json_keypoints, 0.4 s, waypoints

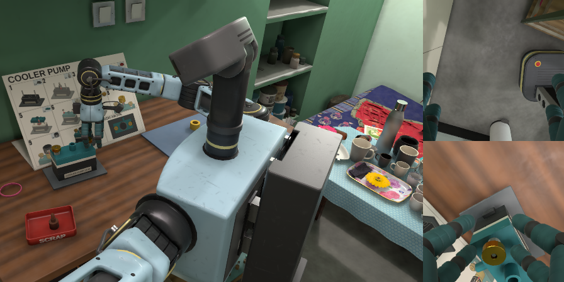R 549 -208 115, 0 0 -100, -56 83 0, 36, tips 18 -26 131, 19 26 131, -19 26 131, -19 -26 131. L 337 472 221, 0 0 -100, 0 -100 0, 112, tips 19 66 131, 19 -66 131, -19 -66 131, -19 66 131. Base. Camera -160 576 811, 32 -78 -55, -89 -44 11
{"right": {"points": [549.2, -208.3, 235.0, 564.6, -231.3, 115.0, 533.4, -184.9, 115.1], "thumb": [18.4, -26.1, 131.5], "index": [18.6, 26.0, 131.2], "middle": [-18.6, 26.2, 130.8], "ring": [-18.6, -26.4, 131.0]}, "left": {"points": [337.5, 471.8, 340.8, 337.3, 405.7, 220.9, 337.4, 537.4, 220.6], "thumb": [18.6, 66.1, 131.0], "index": [18.6, -66.1, 131.0], "middle": [-18.6, -66.1, 131.0], "ring": [-18.6, 66.1, 131.0]}, "base": [0.0, 0.0, 0.000]}

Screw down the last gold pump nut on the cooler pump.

{"right": {"points": [561.6, -215.6, 235.1, 589.5, -220.0, 115.2, 534.1, -212.0, 115.0], "thumb": [18.4, -26.3, 131.5], "index": [18.6, 26.5, 131.4], "middle": [-18.6, 26.9, 131.6], "ring": [-18.6, -26.9, 131.4]}, "base": [0.1, 0.0, 0.000]}
